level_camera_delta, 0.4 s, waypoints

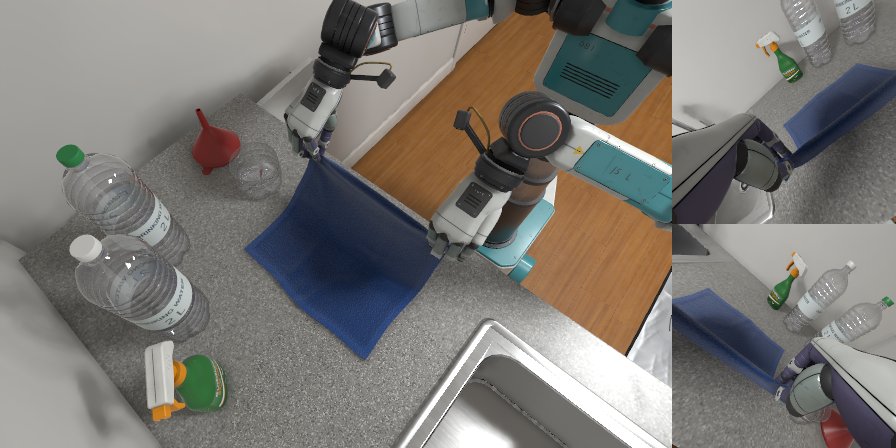R -56 570 460, 0 100 0, -68 0 -73, 1, tips 14 43 122, 20 58 122, 5 60 121, -12 56 119, -28 58 107. L 151 570 275, 0 100 0, 68 -1 73, 0, tips 15 -46 120, 20 -62 122, 3 -60 122, -12 -57 119, -28 -60 108. Camera 1617, -4 88 47, 100 4 0

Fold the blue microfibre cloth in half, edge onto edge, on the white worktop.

R463511461500500500499t506533480i500479492m499496498r500500500l500500500 L465515464499500500500t505471481i500517494m501508497r500500500l500500500
